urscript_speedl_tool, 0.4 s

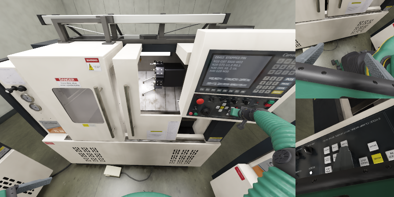R 607 538 496, 27 67 69, -93 0 37, 0. L -389 535 75, 44 77 46, 82 -15 -55, 110. Base. Head 1 39. Camera 1930, 0 63 78, 100 1 0

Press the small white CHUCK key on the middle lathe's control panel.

speedl(in_tool([0.091, 0.037, -0.123, -0.09, -0.02, -0.18]), a=5) # right
rq_move(185) # right
speedl(in_tool([0.001, 0.000, 0.001, 0.00, 0.00, 0.00]), a=5) # left
rq_move(0) # left
set_base([0.000, 0.000, 0.000])
set_head([0.00, 0.00])
